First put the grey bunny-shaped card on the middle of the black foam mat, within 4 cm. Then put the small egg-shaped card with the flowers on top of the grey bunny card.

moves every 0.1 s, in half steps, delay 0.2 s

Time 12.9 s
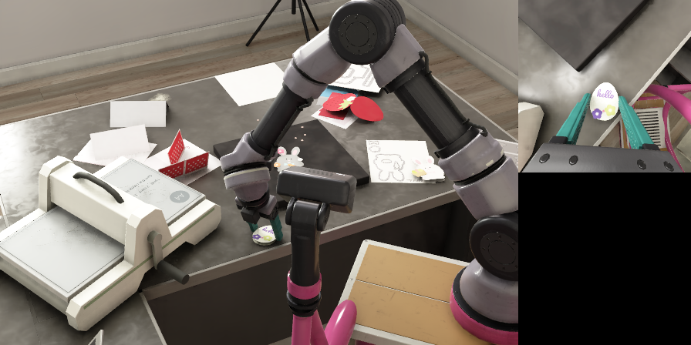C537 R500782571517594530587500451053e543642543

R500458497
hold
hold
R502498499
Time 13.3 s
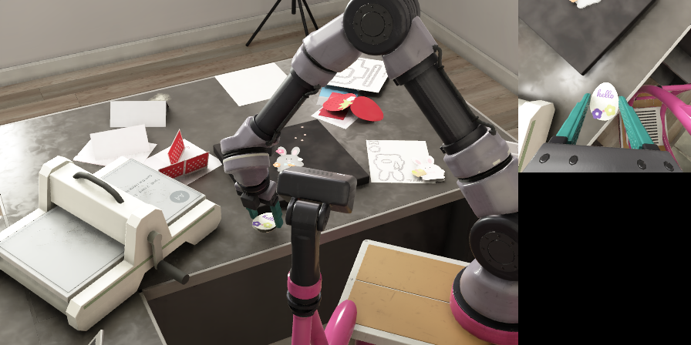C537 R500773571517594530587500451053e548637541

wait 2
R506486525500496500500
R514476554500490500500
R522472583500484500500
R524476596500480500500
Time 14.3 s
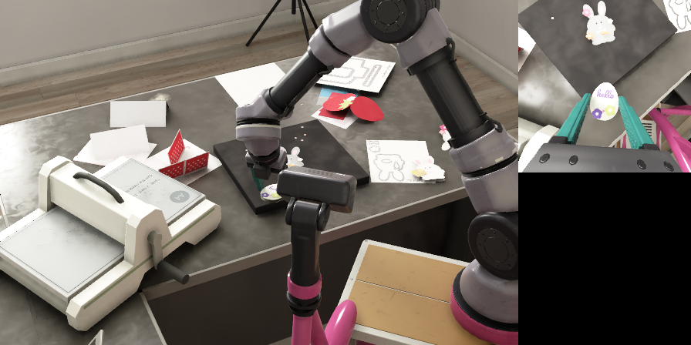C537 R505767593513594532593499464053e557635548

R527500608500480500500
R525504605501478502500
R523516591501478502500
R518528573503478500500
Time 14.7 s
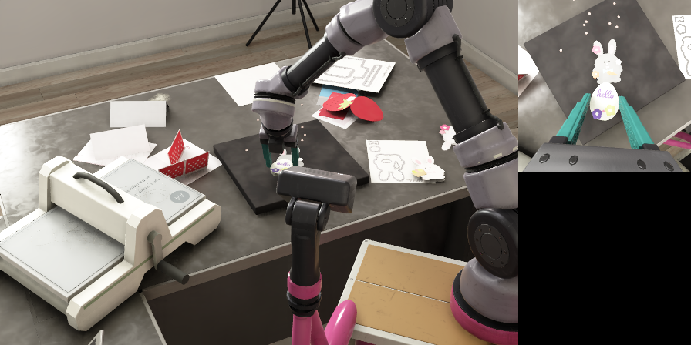C537 R511767617508594533598499479053e565640559

R510530542503480500500
R504524517500482500500
R501516504
R501510502501496502512
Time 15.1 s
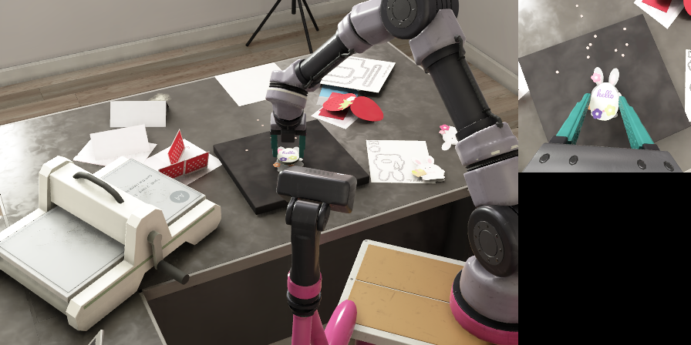C537 R514773633502594535600500495053e570646569

R500504497
hold
hold
hold
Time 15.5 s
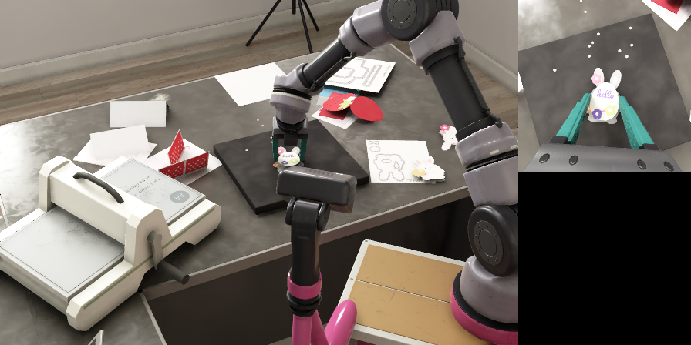C537 R515776634500594535600500500054e570648570

hold
R500482497
R500462497500500500515
R501438492502500499500
R500420483
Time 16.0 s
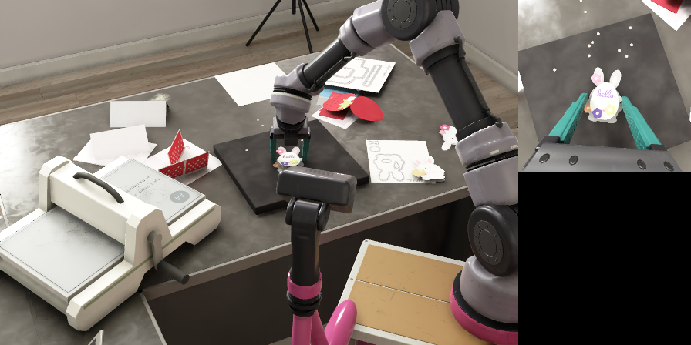C537 R515775634500594535600500500065e571647570

R497410468
R499412461502500499500
R499428464503500500500
R502448474
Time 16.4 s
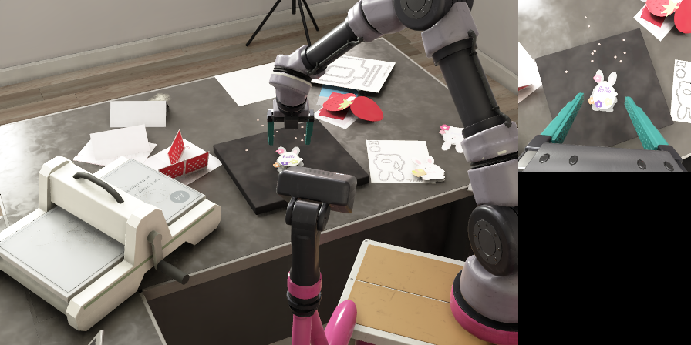C537 R515760630500593536600500500080e575638563

R502472486
hold
hold
hold
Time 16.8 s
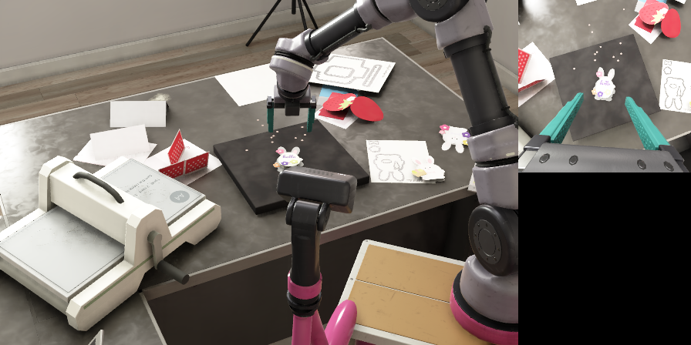C537 R515748625500593537600500500080e578631556

hold
hold
hold
hold
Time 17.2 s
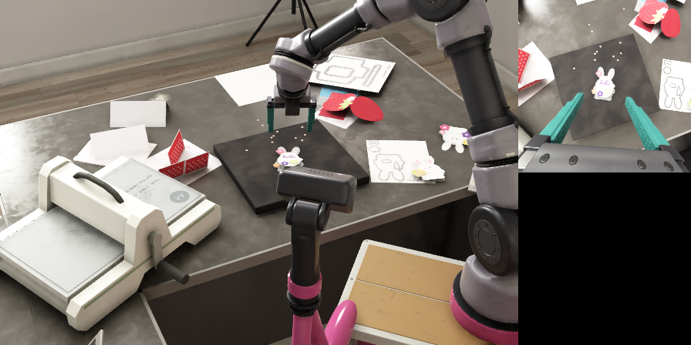C537 R515748625500593537600500500080e578631556

hold
hold
hold
hold
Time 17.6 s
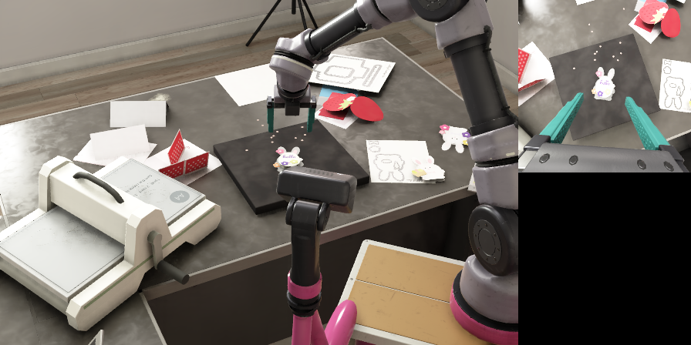C537 R515748625500593537600500500080e578631556

done
